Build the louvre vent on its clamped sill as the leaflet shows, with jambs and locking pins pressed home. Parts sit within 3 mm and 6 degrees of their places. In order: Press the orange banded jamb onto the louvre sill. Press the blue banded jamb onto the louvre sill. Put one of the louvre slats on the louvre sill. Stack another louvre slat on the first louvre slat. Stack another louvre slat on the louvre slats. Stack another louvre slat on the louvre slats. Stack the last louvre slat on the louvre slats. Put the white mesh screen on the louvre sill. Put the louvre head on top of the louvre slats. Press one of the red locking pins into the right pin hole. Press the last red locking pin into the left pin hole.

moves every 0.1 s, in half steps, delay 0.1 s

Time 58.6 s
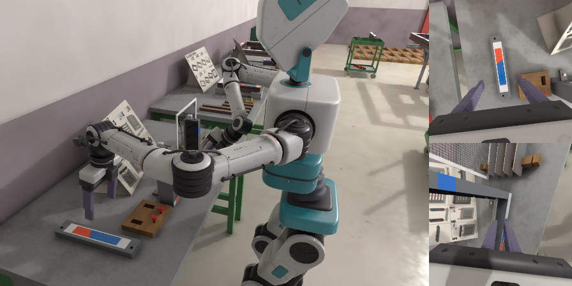C528 R490666522443580520576560476019e524575579 L415648426481598505528501596095e490586381

R539498554489500468500
R541500561489500468500
R540502571490500470500
R541506578490500470500e582488571
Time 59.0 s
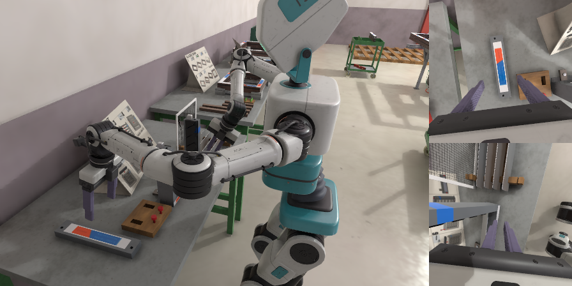C528 R499665535463592513588539473019e540570596 L415648426481598505528501596095e490586381

R538504581491502472500
R531502583492502473500
R523504583494500475500
R513502585495498479500e567528537
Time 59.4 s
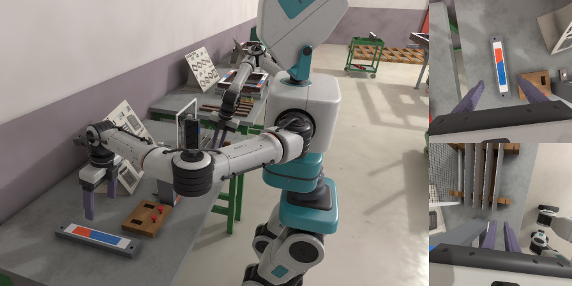C528 R506666553483598507594518470019e557569608 L415648426481598505528501596095e490585381

R506500586497498486500
R503500586497500489500
R497498586498500490500
R495502586500500492500
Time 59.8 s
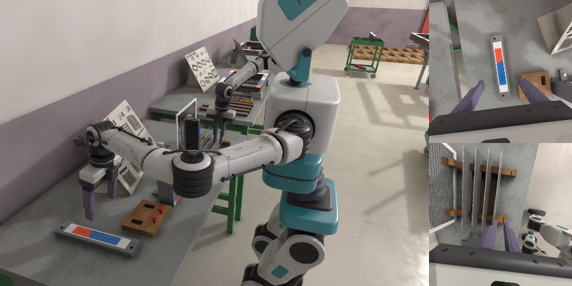C528 R507666569493600503595508470019e567574613 L415648426481598505528501596095e490586381

R496514574498500493500
R500528558500500494500
R498540534
R497548514e490526502
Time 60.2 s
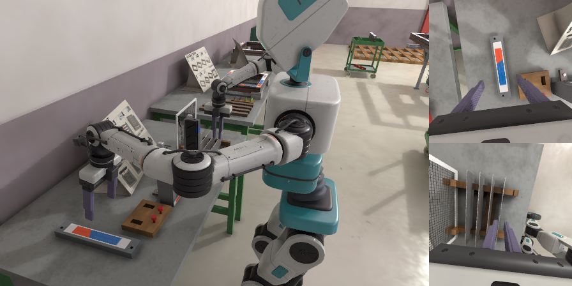C528 R507669585499600501595502470019e572577615 L415648426481598505528501596095e490586381

R499546504 Le500500500
R500538503e491516497
R500528500500500500500
R499514499
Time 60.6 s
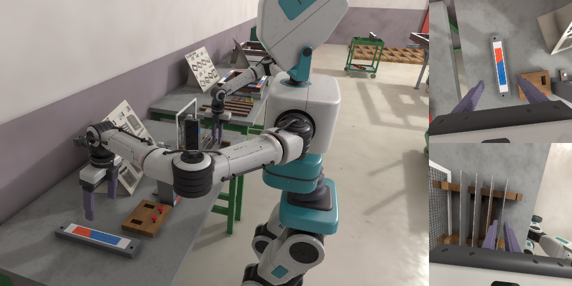C528 R507679587499600502595501470019e570582614 L416649426481598505527501596095e490587381

R501510499
hold
hold
hold
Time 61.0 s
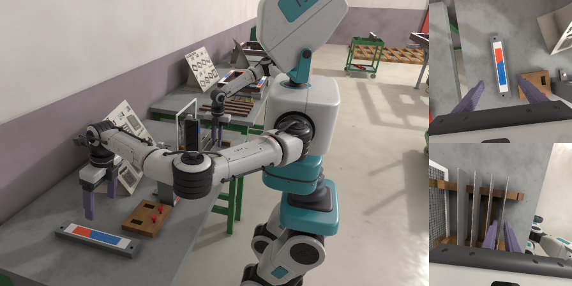C528 R506681587499600502595502470019e569582614 L415648426481598505527501596095e490587381

R501500501500500500481
hold
R500500500
hold
hold
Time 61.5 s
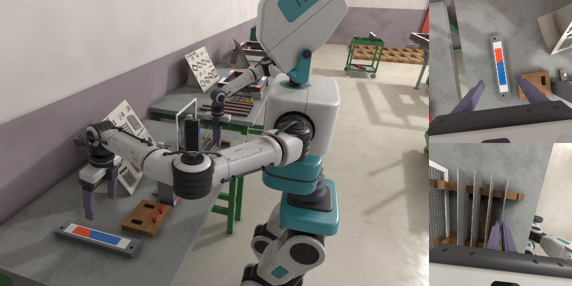C528 R506681587499600502595502470001e569582614 L415648426481598505528501596095e490587381

hold
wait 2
R500492500e497486500 Le500490500
R500484500
R500476500
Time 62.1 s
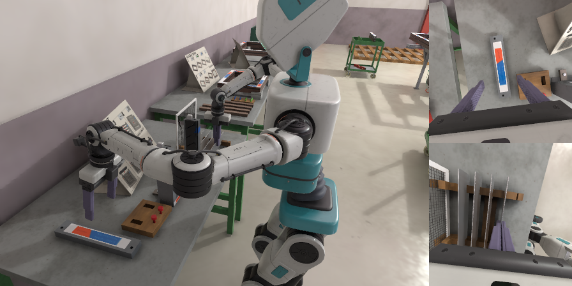C528 R506679587499600502595502470001e569580614 L415648426481598505528501596095e490585381

R501470499
R500458494
R501452487501500501500
R501460470
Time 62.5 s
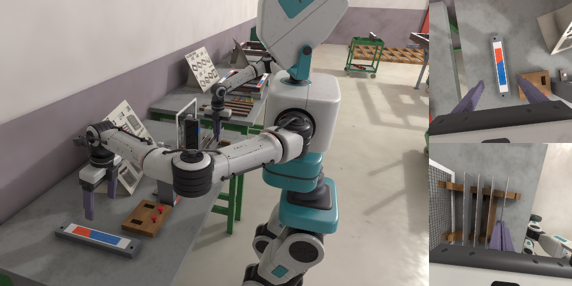C528 R507673586499600502595502470001e571579615 L415648426481598505528501596095e490586381

R500470450501500504500
R502478432502500507500
R503480422502500507500e476484491
R501480421502500507500
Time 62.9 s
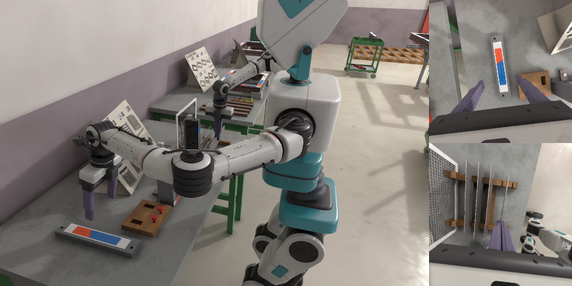C528 R507666572494600504595507470001e568575613 L415648426481598505527501596095e490586381

R500480422503500508500
R498482421503500511500
R494482419503500514500
R486484420505500518500e441478469
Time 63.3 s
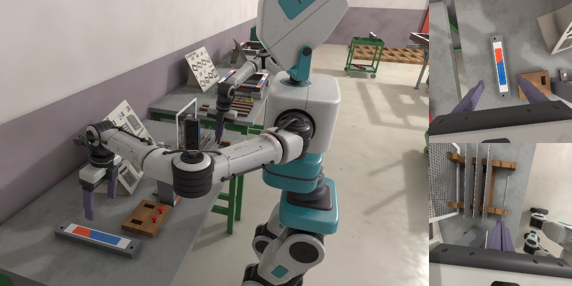C528 R507662555485599507594516470001e559572609 L415648426481598505528501596095e490586381

R477484423506500520500
R469482426508500524500
R465482427508500527500
R466484429508500530500
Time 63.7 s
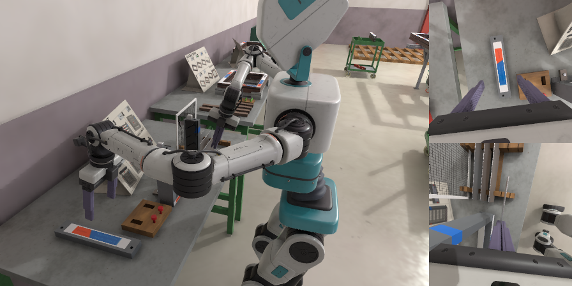C528 R500658538468594513590534472001e543568599 L415648426481598505527501596095e490586381

R468486433509500531500
R470488436509498531500e429496421
R471488438509498528500
R473490444509500528500
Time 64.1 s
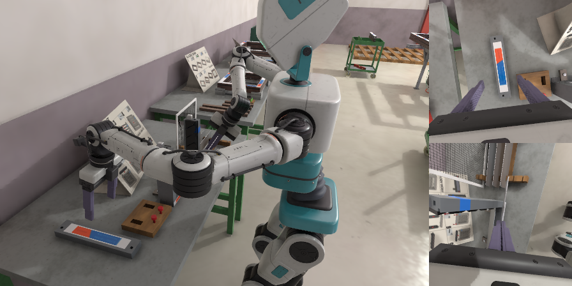C528 R494655524448583519580555476001e528568582 L415648426481598505527501596095e490586381

R476490447509500531500
R479490452509500531500
R482490455509500531500
R484490459509500528500
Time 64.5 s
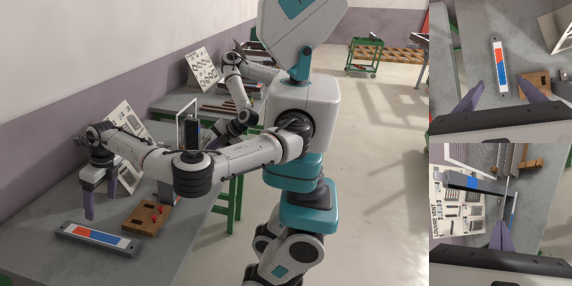C528 R489653513431568525564574480001e517572562 L415648426481598505527501596095e490586381

R485492464508500524500
R481502476506500517500
R479510488503498511500
R480514498
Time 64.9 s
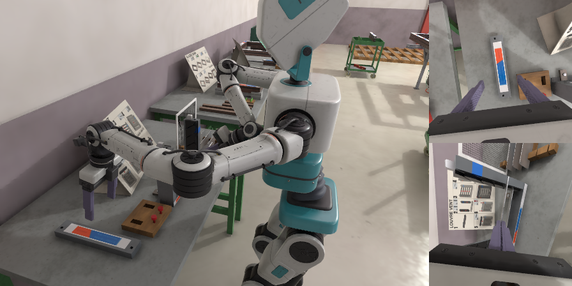C528 R485654507422556527554583483001e514576551 L415648426481598505527501596095e490586381

R484512502
R492506503
hold
R500500500
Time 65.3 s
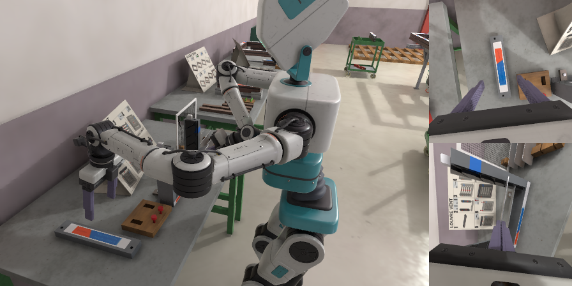C528 R483655508422556527553583484001e514576551 L415648426481598505528501596095e490586381

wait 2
R497502500
R494502500
R493504502
R492506503
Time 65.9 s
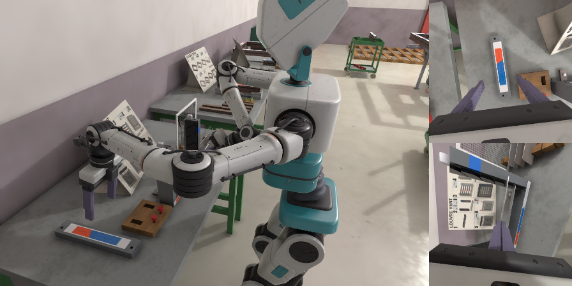C528 R482656508422556527553583484001e514576552 L415648426481598505527501596095e490586381

R493506504
R492504503
R492504503
R492504503
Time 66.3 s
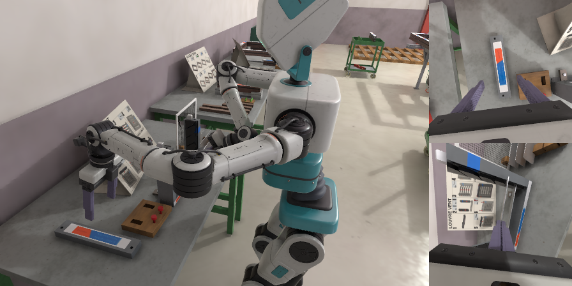C528 R480657509422556527553583483001e514577552 L415648426481598505527501596095e490586381

R492506503
R492506503
R492506503
R492506503
